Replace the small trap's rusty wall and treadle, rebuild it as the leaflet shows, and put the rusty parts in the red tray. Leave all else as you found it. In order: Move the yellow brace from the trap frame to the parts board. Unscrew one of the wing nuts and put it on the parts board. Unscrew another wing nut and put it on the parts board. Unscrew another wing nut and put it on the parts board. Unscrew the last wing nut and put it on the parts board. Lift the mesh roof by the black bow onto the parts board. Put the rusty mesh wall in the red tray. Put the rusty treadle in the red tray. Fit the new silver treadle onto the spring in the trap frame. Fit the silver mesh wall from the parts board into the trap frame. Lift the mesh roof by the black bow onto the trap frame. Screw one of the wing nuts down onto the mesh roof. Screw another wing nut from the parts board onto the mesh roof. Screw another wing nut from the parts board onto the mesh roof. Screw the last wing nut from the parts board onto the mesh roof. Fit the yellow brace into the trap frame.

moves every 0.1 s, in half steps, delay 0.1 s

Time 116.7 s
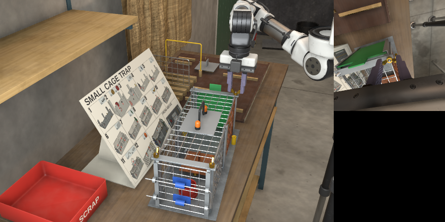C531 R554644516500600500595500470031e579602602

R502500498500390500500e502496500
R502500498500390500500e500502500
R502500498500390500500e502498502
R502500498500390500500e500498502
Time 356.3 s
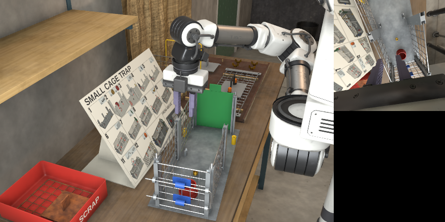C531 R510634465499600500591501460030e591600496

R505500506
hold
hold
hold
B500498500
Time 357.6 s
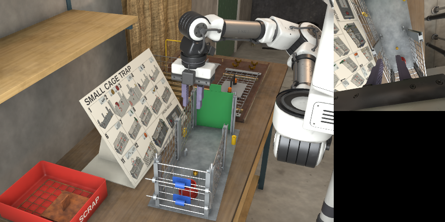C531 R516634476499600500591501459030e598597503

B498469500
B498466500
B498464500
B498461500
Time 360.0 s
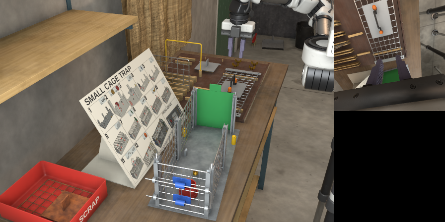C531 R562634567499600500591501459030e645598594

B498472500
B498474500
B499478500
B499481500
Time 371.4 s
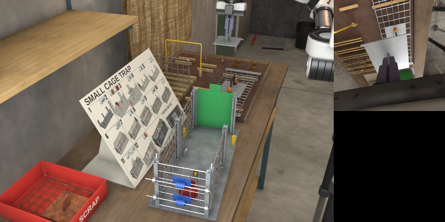C531 R559626600493598484593500462003e650594611

R471500403500496500500
R471500403e451502509
R470500405
R470500409498498500500e435510511
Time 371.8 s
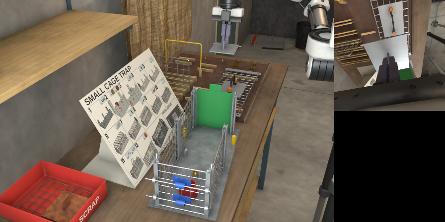C531 R553627580494599484593500464003e643591611

R470496409e429510510
R470496409500496502500
R472500410e425498498
R474500408500498500500e419506497
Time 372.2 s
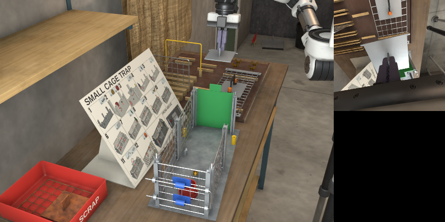C531 R546626561494599484594500466003e629591612

R474502408498498500500
R472500408e412506485
R474498408500498500500
R472498408500496500500e405506474
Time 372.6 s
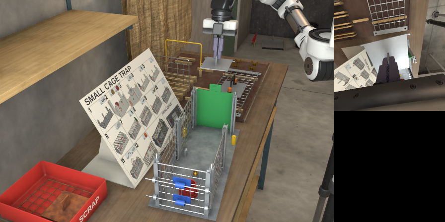C531 R541626542494598484594500467003e612592611

R470498409e404508466
R470500407498498500500e407506462
R472500408e407510456
R476502406
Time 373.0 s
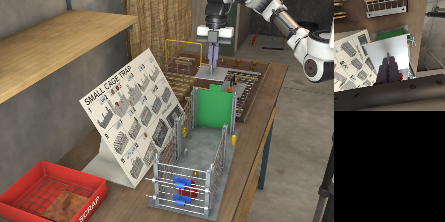C531 R534626524495599484595500468003e592592604

R476506406e422498444
R478508406e419510440
R478506406
R478506406e434498431
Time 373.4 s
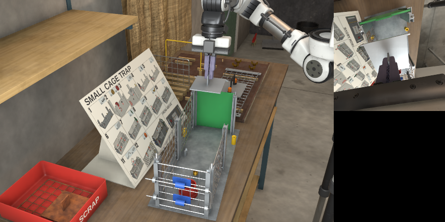C531 R530628504495599484595500469003e575593593

R478502408500498502500
R478506406e433516425
R476510408
R476524412e448518427
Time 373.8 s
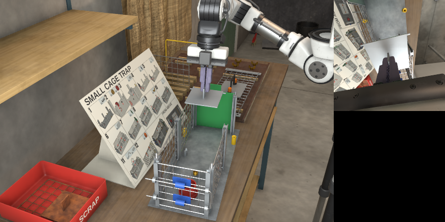C531 R525629485495599484595500470003e561593578

R479536422
R488560449
R493582477
R498594496
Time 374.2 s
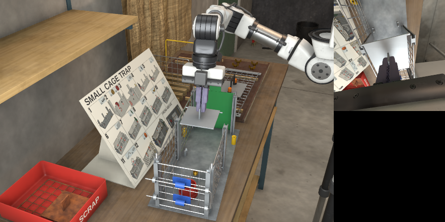C531 R521638471495599484595500469003e552597565

R498594502
R500588502
R500578502
R500558500
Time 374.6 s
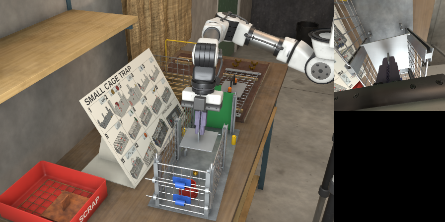C531 R521657471494599484595500469003e550605567

R500538498
R502518498
hold
hold
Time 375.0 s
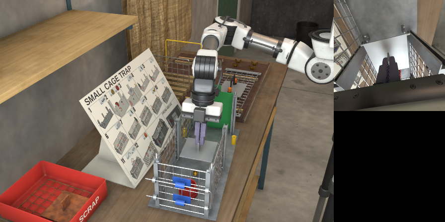C531 R521664471494599484595500469003e549609568

hold
R500500500
R498504498
R498508498
R500510498
R500510500
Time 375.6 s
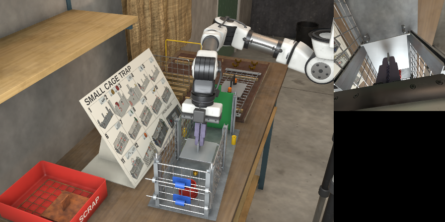C531 R521665471494599484595500469003e549610567

R500512500
R500512500
R500510500
R500510500
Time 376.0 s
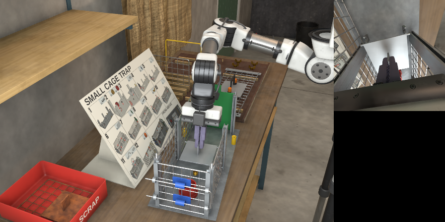C531 R521668471494599484595500469003e549611567

R500510500
R500510500
R500510500
R500512500
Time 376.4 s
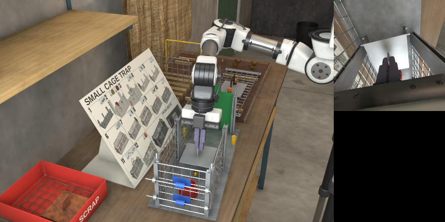C531 R520670471494599484595500469003e549612567

R500512500
R500510500
R500510500
R500510500
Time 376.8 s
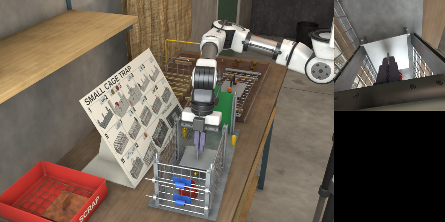C531 R520672471494599484595500469003e548613567

R500508500
hold
hold
hold
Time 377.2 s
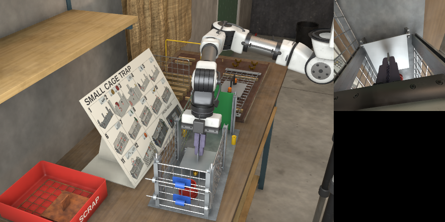C531 R520674471494599484595500469003e548614567

hold
R500502500
hold
R502504500
R500504500
R500506500
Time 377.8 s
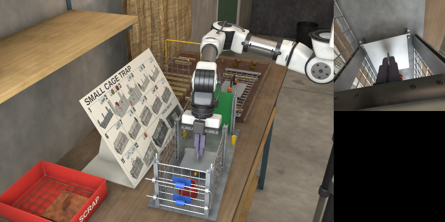C531 R521675471494599484595500469003e548614567

hold
R500504500
R500504500
R500504500
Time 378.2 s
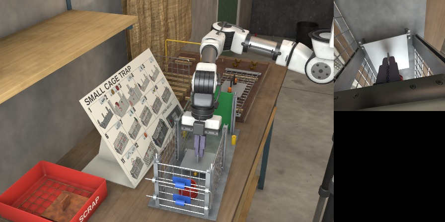C531 R521676471494599484595500469003e548614567

R500504500
R500504500
R500504500
R500504500
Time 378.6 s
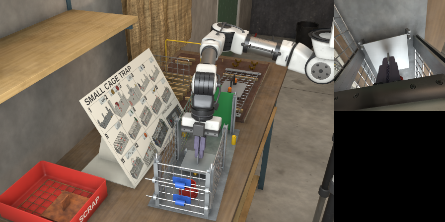C531 R521677471494599484595500469003e548615567

R500504502
R500504502
R500506500
R500506500
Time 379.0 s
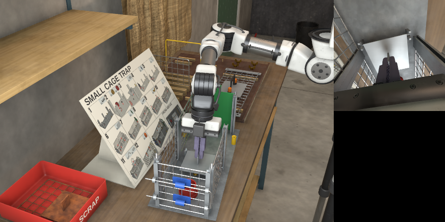C531 R521677471495599484595500469003e548615568

R500500500500500500500
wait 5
R498500500500500500517
hold
hold
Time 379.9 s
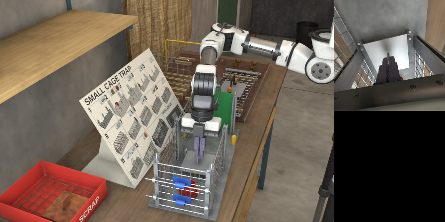C531 R520677471495599484595500469003e548615568

hold
hold
hold
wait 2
R502494500
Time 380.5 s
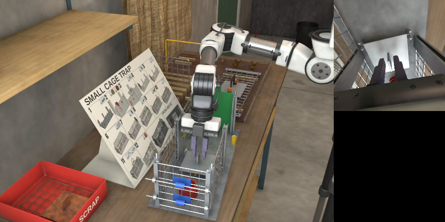C531 R520677471495599484595500469020e548615567

R502488500
R500480498
R498472498
R500466498
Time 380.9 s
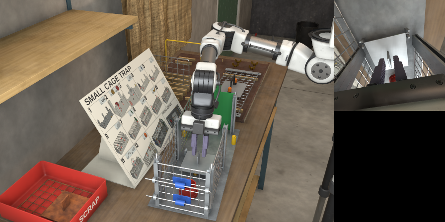C531 R520674471495599484595500469020e548614567

R500462500
R500458500
R500452500
R500446500
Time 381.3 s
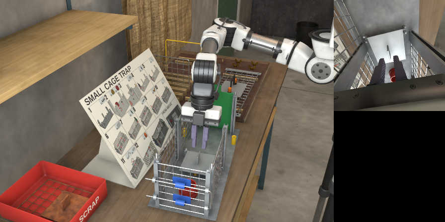C531 R520665471495599484595500469020e549609567

R500440500
R500440498
R502442498
R502444498
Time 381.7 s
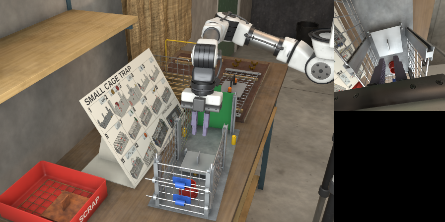C531 R520654471495599484595500469020e550605566

R502450502
R500462502
R498476502
hold
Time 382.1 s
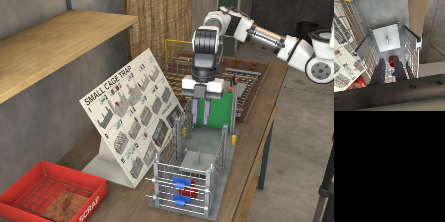C531 R521645471495599484595500469020e551600566

hold
R500500500
hold
R500496502500500500515
R503482508502498500500
R504464520502494500500
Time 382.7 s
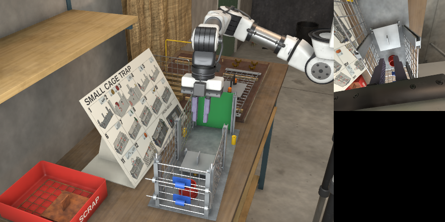C531 R521644471495599484595500469020e551600565

R507448542504488500500
R507442564506484499500
R507458582506476499500
R508478594506472501500
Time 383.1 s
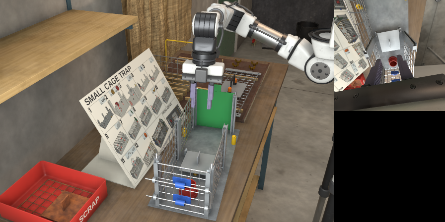C531 R522634479496599486597501476035e555596570

R509494602506470501500
R509496606508470501500
R511498605508470499500
R512500607508470499500e553510565
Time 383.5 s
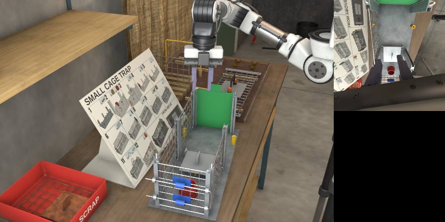C531 R524631499497599489600502497035e562599583

R513500605506472499500e563498564
R513496605506472499500
R511496603506472501500e570488553
R509500604506470501500e570492549
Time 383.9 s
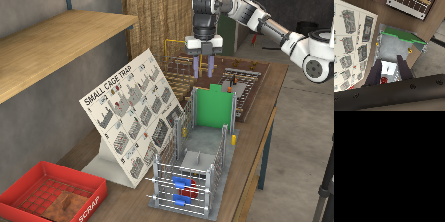C531 R527631520499600493598502518035e574600596

R507500604508470501500e571486543
R503498604506470499500e566490535
R495500603506472499500e558496530
R487502600504470500500e553492522
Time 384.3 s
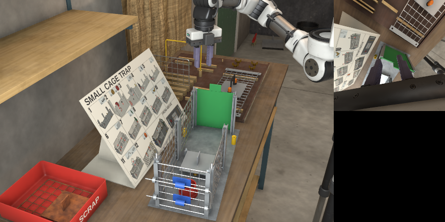C531 R528631542499600497592501538035e589598605

R474502595504468502500
R468502592502466502500e523504512
R461504589502464500500e517494504
R457504589502464500500
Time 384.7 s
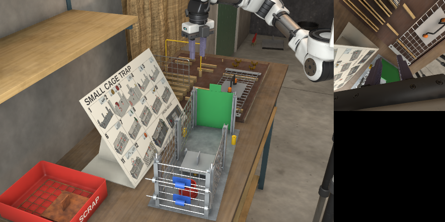C531 R524631562499600499582501558035e597599609

R455502587502464500500
R455504585500466500500
R453504586500466502500
R455506583500466502500e485496492
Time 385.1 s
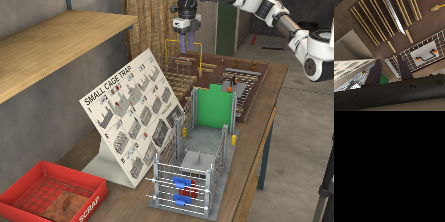C531 R516632580500600499565501576035e597600609

R456510575502464500500e485482488
R457512567502466500500
R458524557502476502500
R461538548
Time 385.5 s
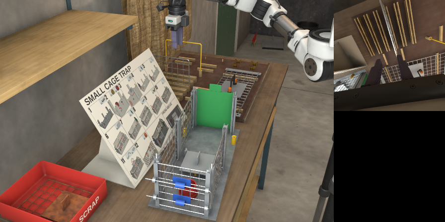C531 R507633596500600499544500590035e593599608

R469540532
R480534516
R489520505
hold
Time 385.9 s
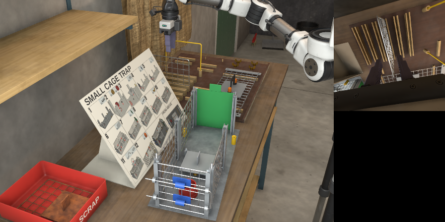C531 R501641603500600500540500592035e589604607

hold
R500500500
R500502500
R500510500
R500520502
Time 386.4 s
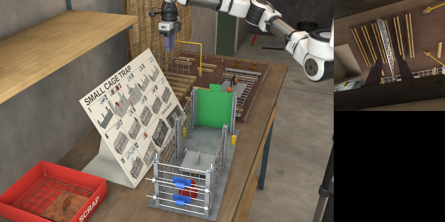C531 R500642604499600500540500592035e588604607

R500532504
R498540504
R498544502
R498544502
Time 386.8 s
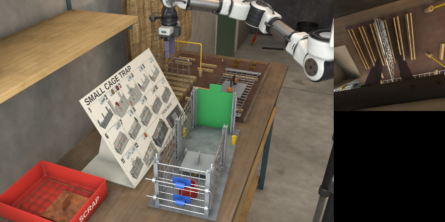C531 R500647604500600500540500591035e589607608

R498540502
R498536500
R500528498
R500520498
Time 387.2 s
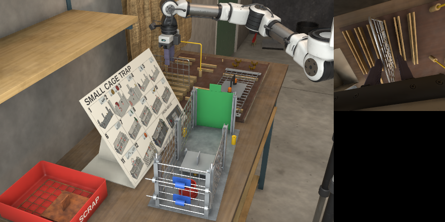C531 R500656605500600500540500591035e589611609

hold
hold
hold
R500500500500498500465
hold
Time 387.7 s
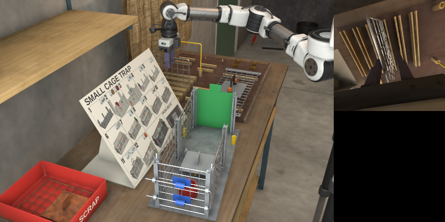C531 R500658604499600500540500591035e590612610

hold
hold
hold
hold
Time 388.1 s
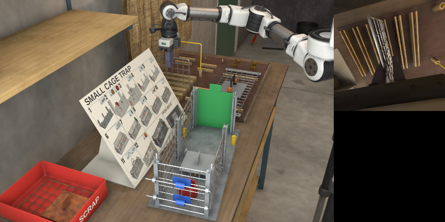C531 R500658604499600500540500592008e590612610

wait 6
R500498500
R500492500
R500488500
R500486500
